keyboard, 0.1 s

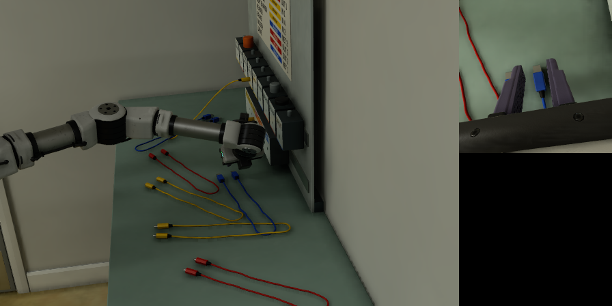R -34 815 1646, -21 64 74, 96 0 28, 28. Base. Camera 871, -3 43 90, 100 6 0

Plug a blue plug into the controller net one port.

> f5 s1
